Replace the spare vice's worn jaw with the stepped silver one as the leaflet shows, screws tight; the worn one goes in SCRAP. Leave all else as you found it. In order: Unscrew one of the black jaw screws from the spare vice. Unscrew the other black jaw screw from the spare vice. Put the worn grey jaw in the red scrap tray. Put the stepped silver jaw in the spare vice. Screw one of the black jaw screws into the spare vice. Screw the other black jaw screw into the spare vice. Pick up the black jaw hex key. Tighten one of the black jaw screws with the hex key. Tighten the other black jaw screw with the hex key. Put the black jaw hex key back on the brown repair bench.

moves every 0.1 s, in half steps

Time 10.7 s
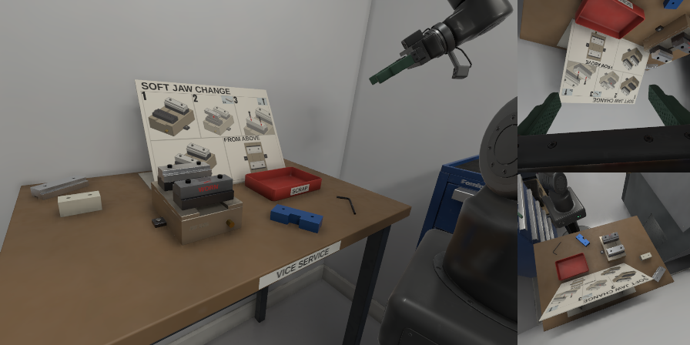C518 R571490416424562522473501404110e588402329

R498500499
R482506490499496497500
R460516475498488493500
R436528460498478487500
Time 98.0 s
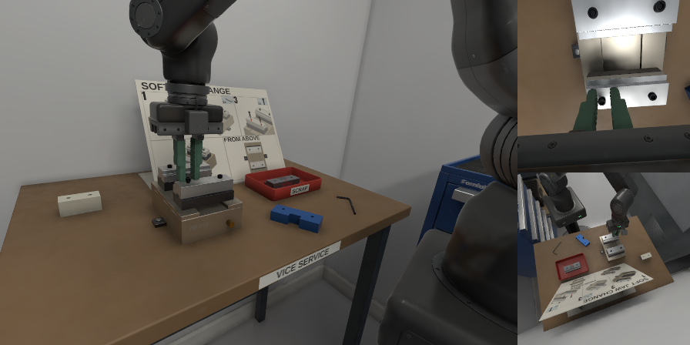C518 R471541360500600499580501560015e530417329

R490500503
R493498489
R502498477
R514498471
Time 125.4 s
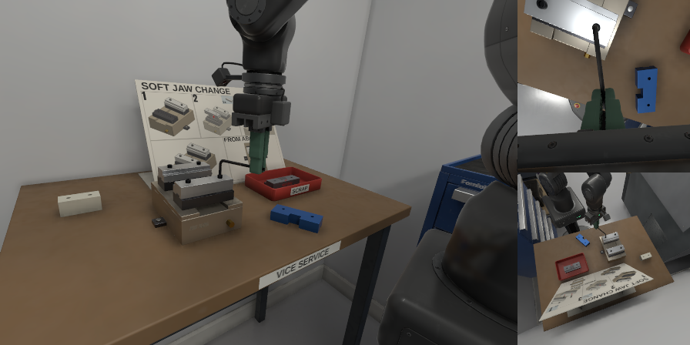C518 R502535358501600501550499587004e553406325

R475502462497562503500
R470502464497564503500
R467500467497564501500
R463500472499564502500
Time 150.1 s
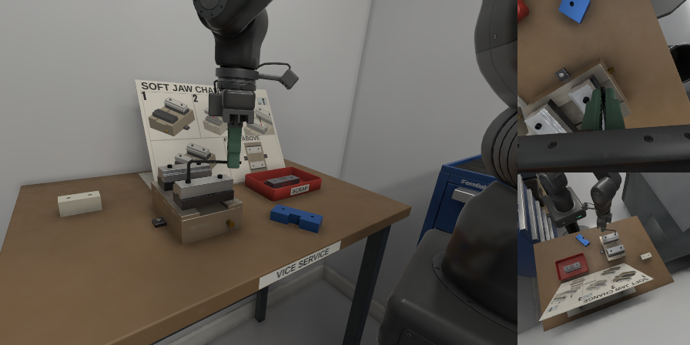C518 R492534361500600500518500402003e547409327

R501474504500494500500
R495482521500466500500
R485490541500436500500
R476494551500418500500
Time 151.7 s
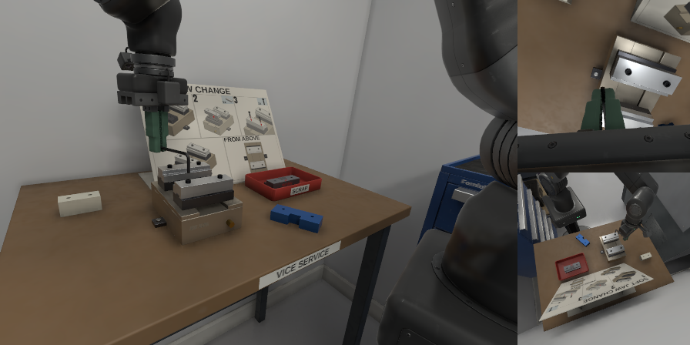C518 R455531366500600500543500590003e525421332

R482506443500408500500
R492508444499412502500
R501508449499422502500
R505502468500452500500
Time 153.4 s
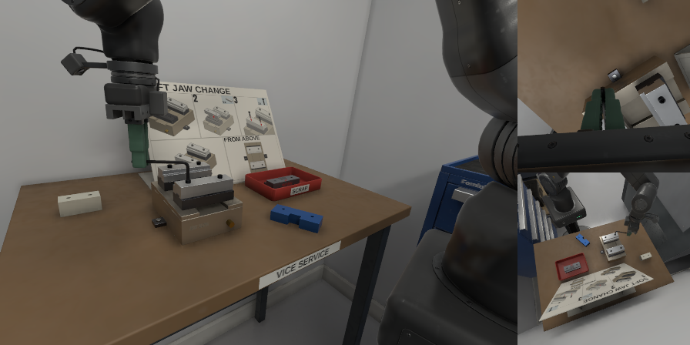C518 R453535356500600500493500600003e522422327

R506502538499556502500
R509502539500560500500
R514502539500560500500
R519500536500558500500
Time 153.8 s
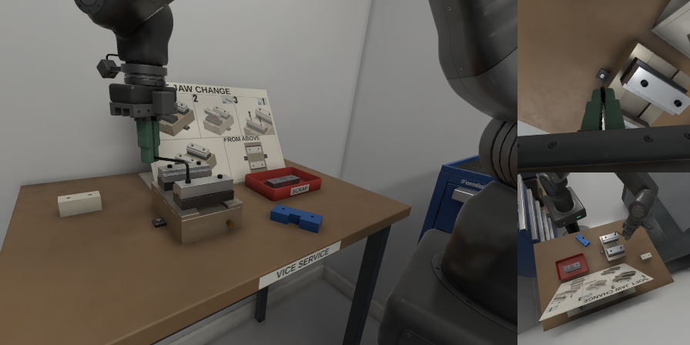C518 R454535365500600500535500594003e522423331

R523500536500558500500
R527500533500558500500
R530500530500560500500
R531500526500560500500
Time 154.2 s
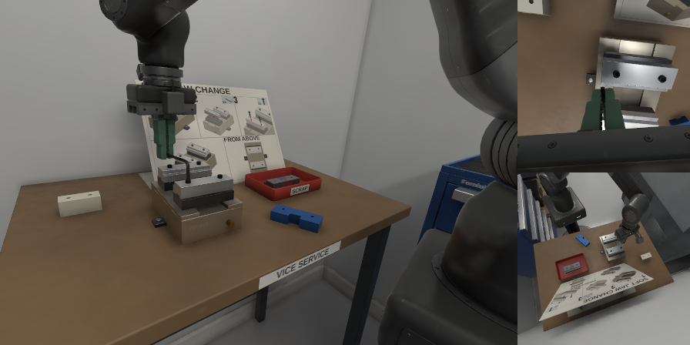C518 R459535372500600499571501570003e524422334

R534500525501558498500
R535500521501556498500
R533500516500548500500
R528500510502540501500
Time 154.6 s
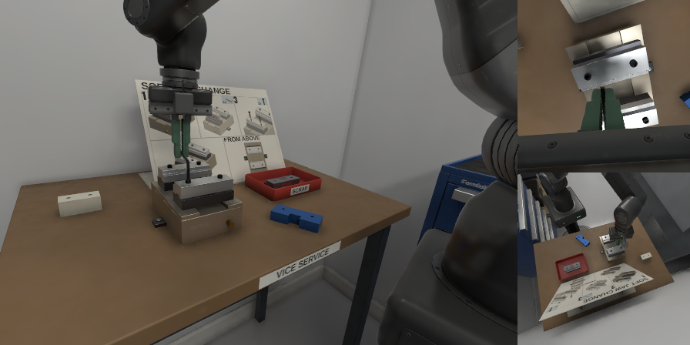C518 R465535376500600499592501538003e527420336

R525500507503536499500
R526500505501534498500
R527500503500534500500
R525500502500532500500
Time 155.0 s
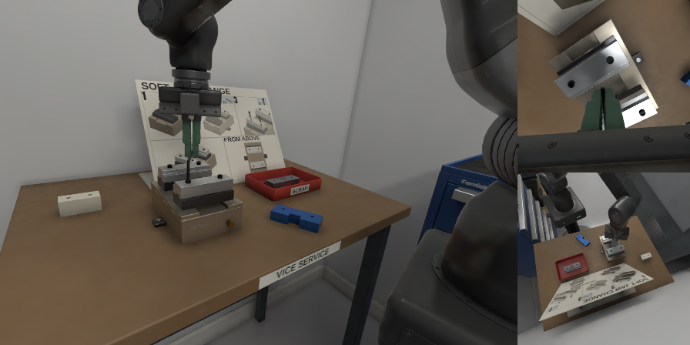C518 R470535377500600500599500513003e530418337

R515500499500520500500
hold
R503500499
hold
R504500499500502500500
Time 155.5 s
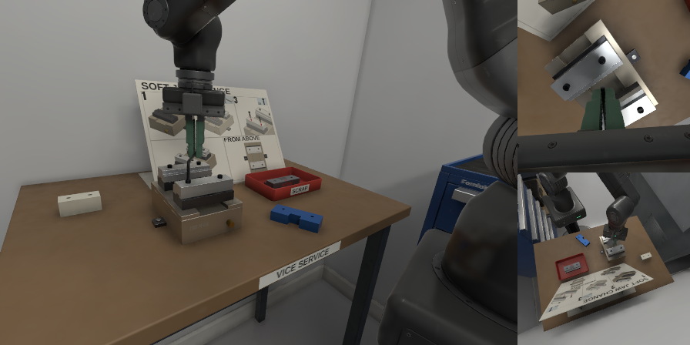C518 R471535377500600499600500507003e530418337

R518500498500522500500
R533500497500544500500
R541500493500556500500
R539500491501558498500
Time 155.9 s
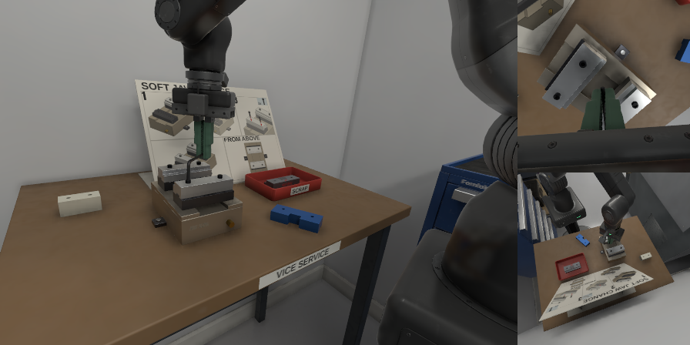C518 R476535377500600499598500480003e534416336

R537500485501556498500
R536498483500556500500
R535498478500556500500
R534500476500556500500
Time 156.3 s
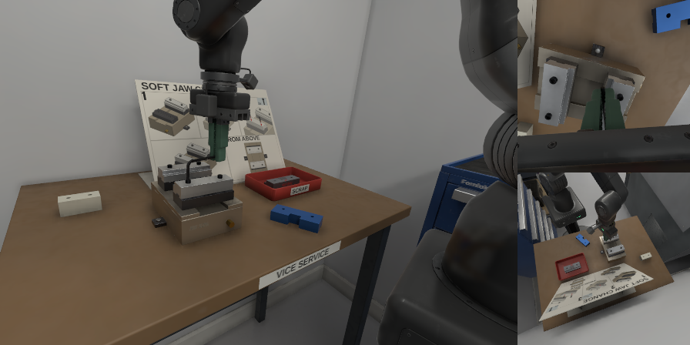C518 R484535373500600500581500442003e539413334

R531500473501556498500
R527498471501556498500
R523498470501556498500
R520500467500556500500
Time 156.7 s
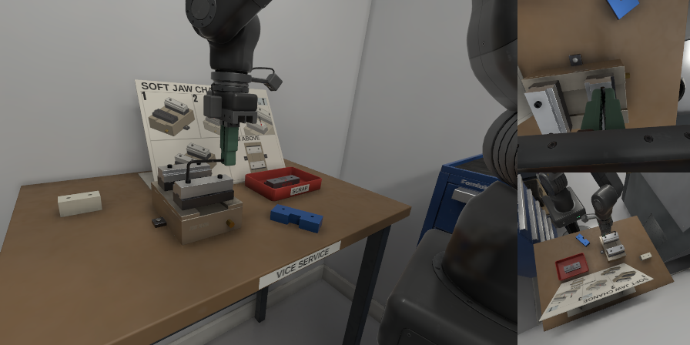C518 R489535368500600500551500414003e543411331

R515500469500548500500
R511498474500538500500
R508498477500534500500
R505500479500534500500
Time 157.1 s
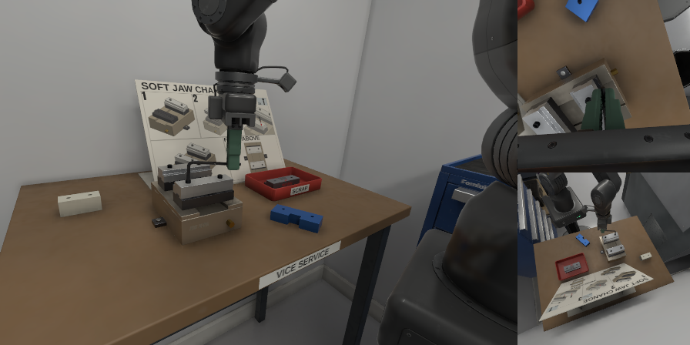C518 R492535362500600500521500402003e545409328

R504500476500534500500
R504498478499532502500
R503498486499520502500
hold
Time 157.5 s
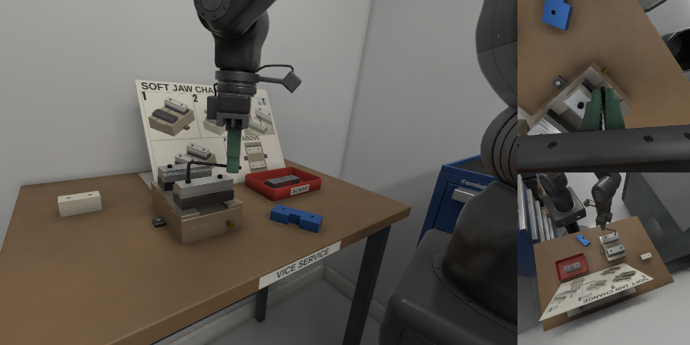C518 R492535358500600500500500400003e547408326

hold
hold
R501500504500494500500
R502498507500490500500
R502498505500492500500
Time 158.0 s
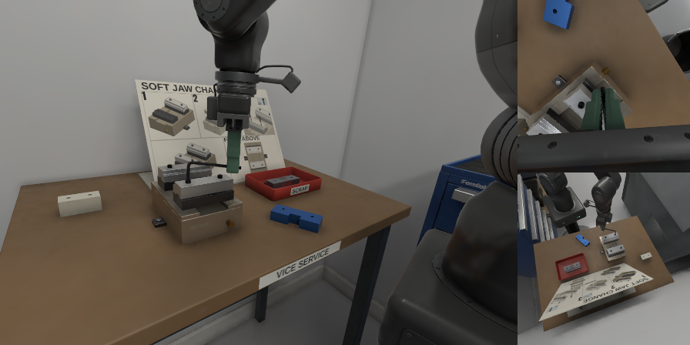C518 R492535358500600500503500400003e546409326

R501496503500496500500
R502492501
R502488501
R503480499
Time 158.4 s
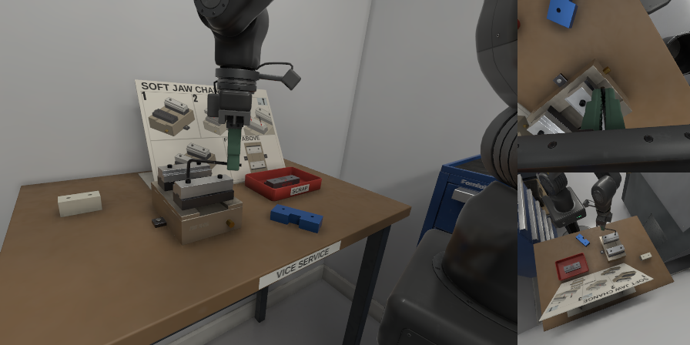C518 R492534359500600500505500400003e547408326

R501476503500494500500
R496482522500468500500
R492490542500438500500
R484496552500420500500
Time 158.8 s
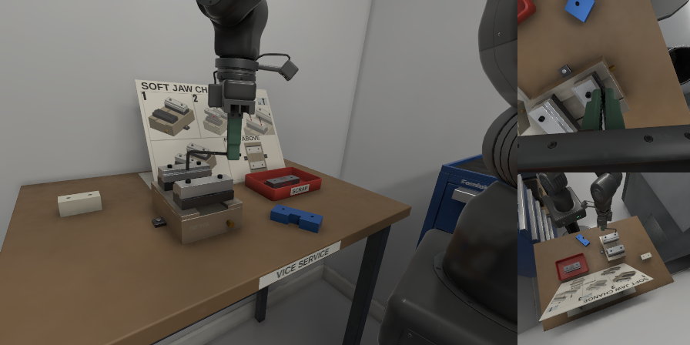C518 R491530363500600500528500404003e548408328

R476496551500414500500
R466496547500410500500
R457496542500408500500
R450496533502404501500
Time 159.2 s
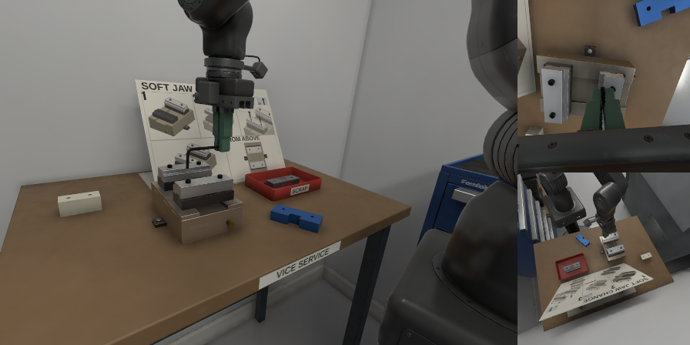C518 R484530373500600500581499441003e542411333

R445496525502402501500
R438496514499400502500
R435498503500398500500
R436500490500398500500
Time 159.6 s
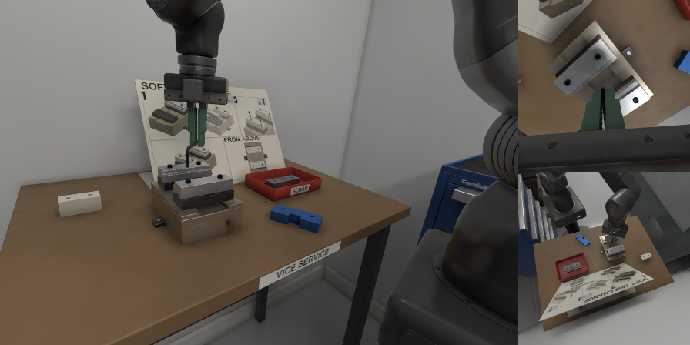C518 R470529377500600500599500511003e533416335

R438500476500398500500
R445500464499398502500
R450500455499396502500
R461500448499396502500
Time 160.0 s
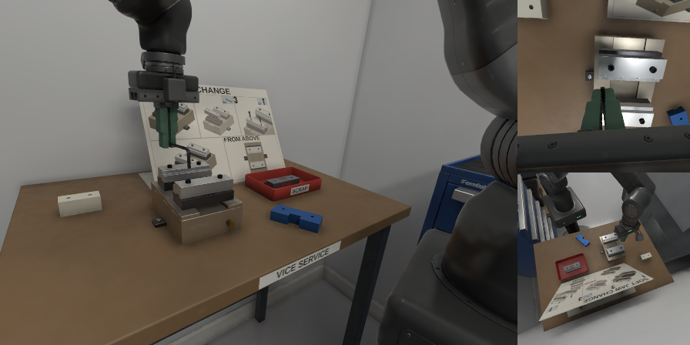C518 R458530370500600500564500577003e526420333

R470502441500398500500
R485504435500400500500
R495504435500402500500
R507504437499404502500
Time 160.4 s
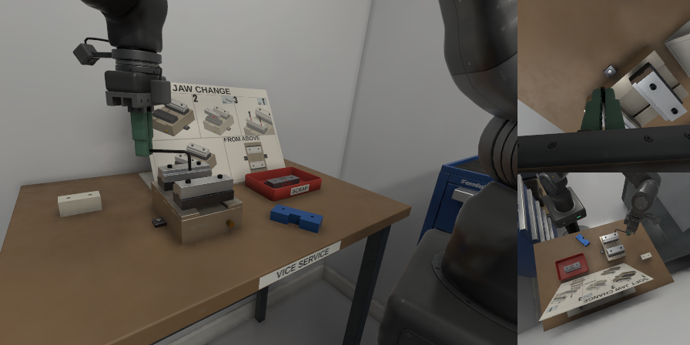C518 R453531357500600500495500600003e524420327

R519504441500406500500
R529504447500408500500
R534504451498412499500
R540504459498416499500
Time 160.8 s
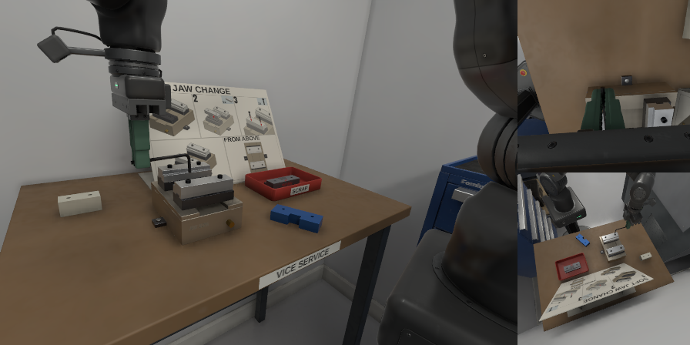C518 R458532345500600500433500574003e528417321

R541506468500424500500
R529502483500454500500
R513500494500484500500
hold
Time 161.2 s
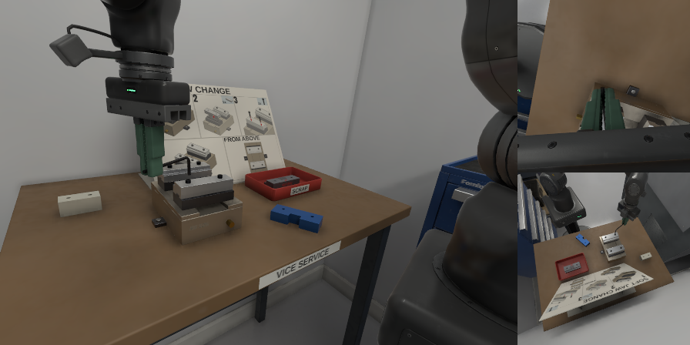C518 R464533340500600500411500546003e532415319

hold
R502502501500500500500
R502504501
R502506501
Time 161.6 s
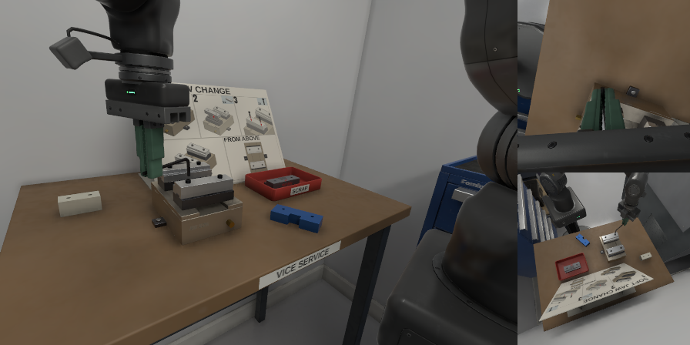C518 R464534340500600500411500546003e531415319

R504506501
R504504501
R501504503500504500500
R488502509500522500500
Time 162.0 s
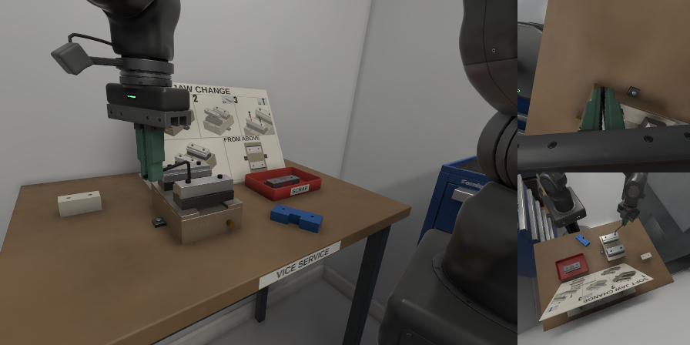C518 R464535341500600500412500547003e530416320

R477500517500542500500
R473498522500554500500
R476498526499556502500
R479498529499556502500
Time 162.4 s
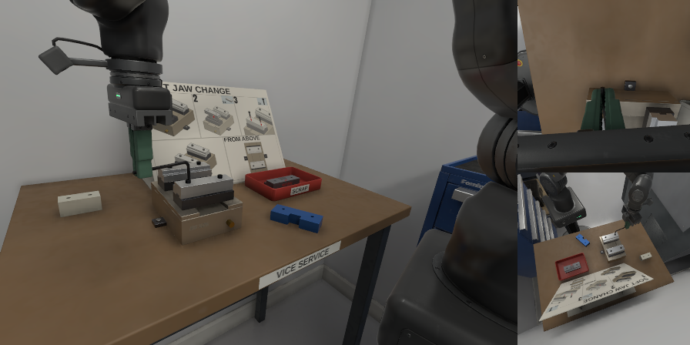C518 R458535345500600500434500575003e526418322

R482498532500556500500
R484498533500556500500
R487498536502554501500
R493498538502554501500
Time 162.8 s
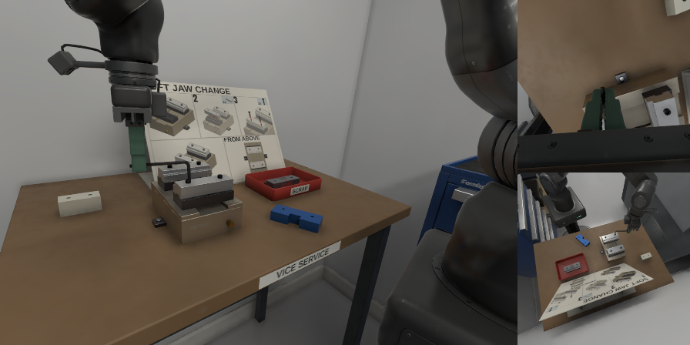C518 R454535352500600500470500595003e523421325

R496498537500556500500
R500498536500556500500
R504498536500554500500
R510498538500556500500
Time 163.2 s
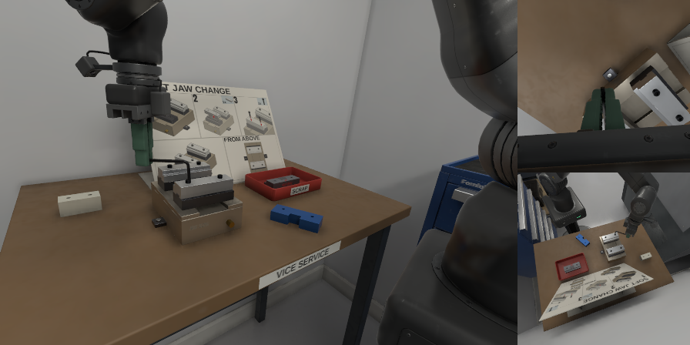C518 R453535360500600500510500599003e522422329

R512498538500556500500
R515498535500556500500
R518498534502554501500
R521498531502554501500
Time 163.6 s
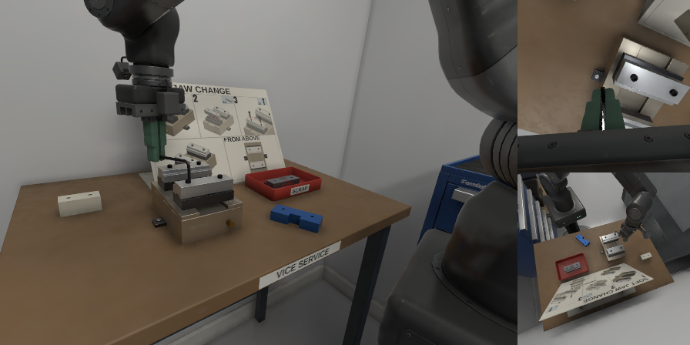C518 R456535368500600500550500587003e522422333

R524498530500556500500
R529498527500556500500
R532498524500556500500
R533498520500554500500
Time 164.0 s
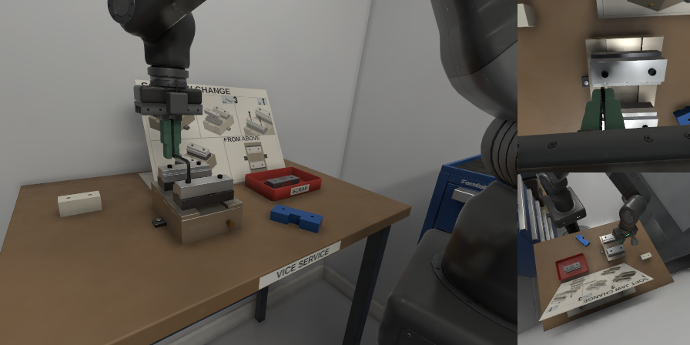C518 R461535373500600500581500559003e525421335

R534500518500554500500
R531500513500546500500
R527498507500538500500
R526498505500534500500
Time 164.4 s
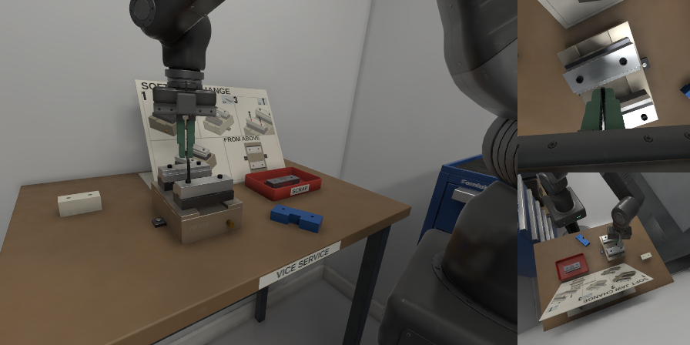C518 R467535376500600500596500528003e528419337

R524498504500534500500
R525498502500534500500
R523498502500532500500
R515498501500520500500
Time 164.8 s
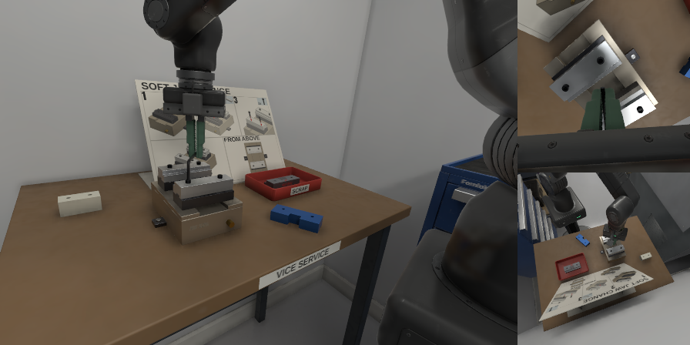C518 R472535377500600500600500503003e531418337

hold
hold
R518498498500522500500
R534498495500544500500
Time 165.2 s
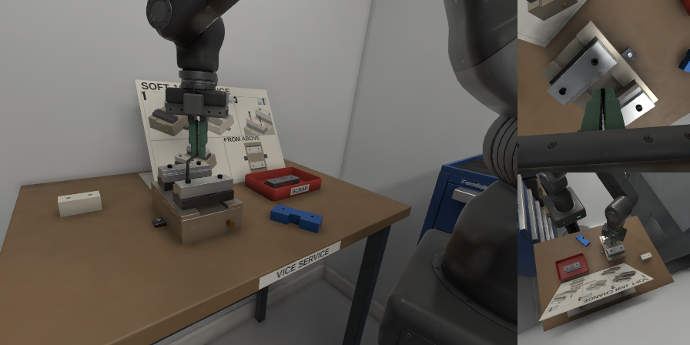C518 R473535377500600499600499494003e532417337

R539498492502552501500
R538498490502552501500
R534498487500554500500
R533498484500554500500
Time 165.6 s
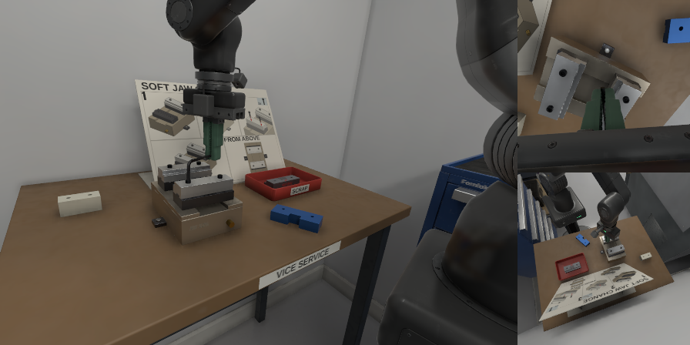C518 R480535376500600500592500461003e537414335

R533500480500552500500
R531498477500552500500
R528498474500554500500
R525498471500554500500
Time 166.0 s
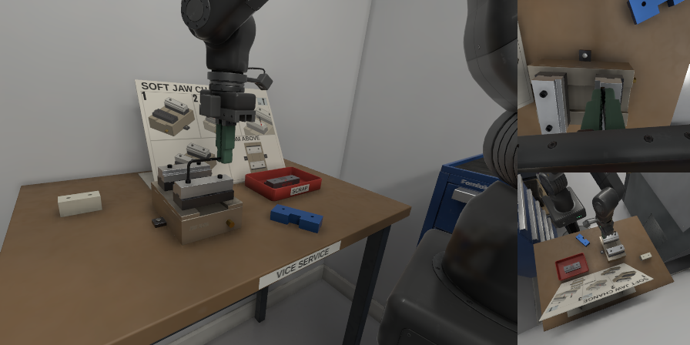C518 R487535371500600500566500425003e541412332

R521498469500552500500
R518498468498550499500
R514500473498546499500
R511500476500538500500
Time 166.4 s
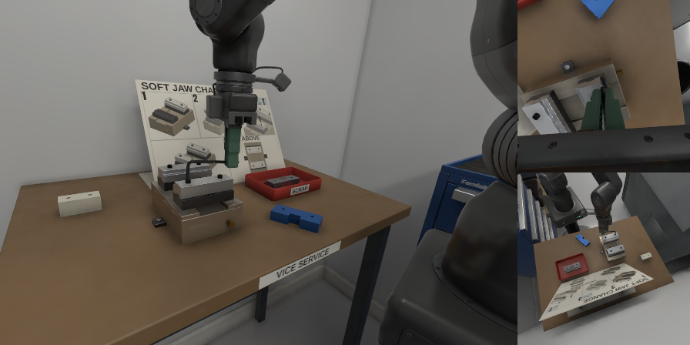C518 R491535364500600500534500406003e544410329

R508500477500534500500
R506498477500534500500
R504498476500534500500
R504498478500532500500
